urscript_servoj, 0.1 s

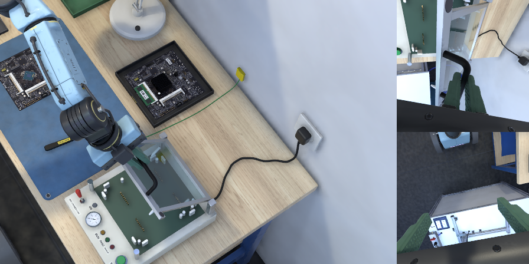R joints 124 3 -83 61 -63 113 -115, 420 7 557, 0 0 -100, 0 100 0, 110. L joints 10 110 -24 105 76 -58 15, 386 619 302, 34 39 -85, 1 91 42, 9. Torso joints 455. Camera 853 347 1577, -32 30 -90, 57 82 6
servoj([2.1662, 0.0485, -1.4504, 1.0562, -1.0913, 1.9655, -1.9986]) # right
rq_move(0) # right
servoj([0.1790, 1.9265, -0.4152, 1.8395, 1.3315, -1.0162, 0.2538]) # left
rq_move(234) # left
set_torso([0.455])

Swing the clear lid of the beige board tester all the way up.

servoj([2.1657, 0.0389, -1.4527, 1.0412, -1.0941, 1.9675, -2.0052]) # right
servoj([0.1911, 1.9128, -0.4031, 1.6664, 1.4194, -1.0110, 0.0626]) # left
rq_move(254) # left
